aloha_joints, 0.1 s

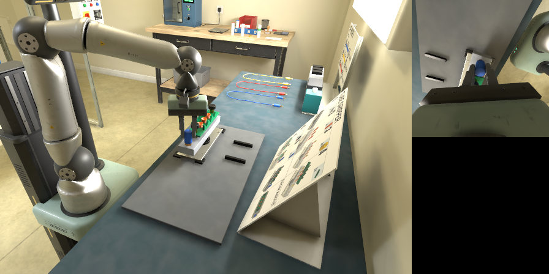R joints -23 -5 4 109 0 76 -88, 366 164 114, 0 0 -100, -91 -42 0, 23. Torso joints 319. Camera 662 -438 529, -31 78 -54, 92 38 2
[-0.398, -0.079, 0.065, 1.903, 0.002, 1.319, -1.540, 0.21, 0.319]

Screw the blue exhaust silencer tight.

[-0.376, -0.077, 0.088, 1.900, 0.005, 1.320, -1.096, 0.10, 0.319]
